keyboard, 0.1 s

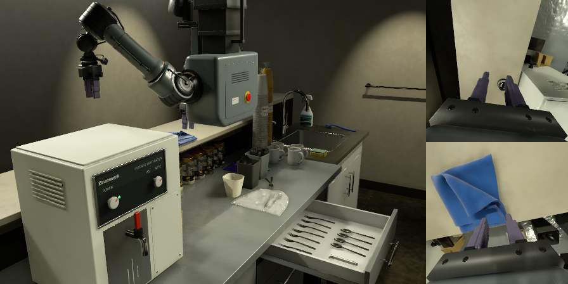R -135 457 1908, -9 99 -10, 66 13 74, 38. L -499 235 1571, 0 100 0, 80 0 -60, 36. Base. Camera 1667, 0 27 96, 100 2 0

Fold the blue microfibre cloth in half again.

R> d2 f8 w1 q1
